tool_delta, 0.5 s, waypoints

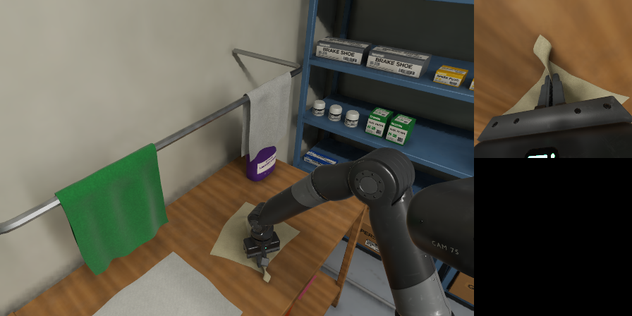R 60 926 665, 0 100 0, -96 0 -28, 3. Camera 1760, -1 59 81, 100 2 0

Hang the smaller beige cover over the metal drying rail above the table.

R501500483497501505502
